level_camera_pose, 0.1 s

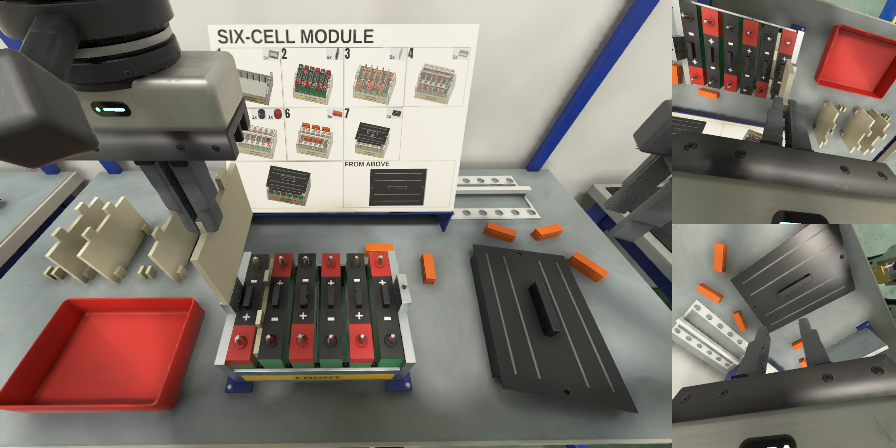R 320 215 202, 0 100 0, -44 0 -90, 36. L -118 171 160, -1 100 0, -100 -1 -1, 5. Base. Head 0 49. Camera 431, 0 75 66, 100 0 0
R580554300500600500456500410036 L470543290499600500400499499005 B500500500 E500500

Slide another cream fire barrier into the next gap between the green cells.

L480546285500600500400500499000
